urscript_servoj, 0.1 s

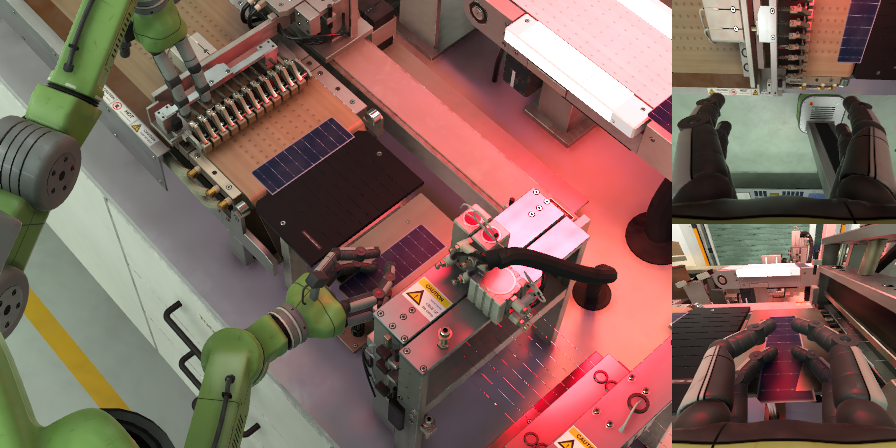R joints -40 -29 58 55 84 48 -13, 586 11 214, 99 -2 -15, -2 -100 0, 15, tips 18 -16 147, 18 16 147, -18 16 147, -18 -16 147. L joints 24 11 90 16 72 -162 138, 517 396 358, 0 0 -100, 0 -100 0, 126, tips 18 74 147, 18 -74 147, -18 -74 147, -18 74 147. Torso joints 770. Camera 34 -581 1592, 34 42 -84, 76 -65 -2
servoj([-0.6942, -0.4979, 1.0118, 0.9527, 1.4618, 0.8294, -0.2305]) # right
rq_move(224) # right
set_thumb([0.018, -0.016, 0.147]) # right
set_index([0.018, 0.016, 0.147]) # right
set_middle([-0.018, 0.016, 0.147]) # right
set_ring([-0.018, -0.016, 0.147]) # right
servoj([0.4267, 0.1986, 1.5759, 0.2790, 1.2635, -2.8273, 2.4069]) # left
rq_move(0) # left
set_thumb([0.018, 0.074, 0.147]) # left
set_index([0.018, -0.074, 0.147]) # left
set_middle([-0.018, -0.074, 0.147]) # left
set_ring([-0.018, 0.074, 0.147]) # left
set_torso([0.770])

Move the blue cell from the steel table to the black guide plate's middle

servoj([-0.7416, -0.5399, 1.0225, 0.9796, 1.4477, 0.8855, -0.2397]) # right
rq_move(223) # right
servoj([0.4265, 0.2004, 1.5746, 0.2784, 1.2633, -2.8272, 2.4070]) # left
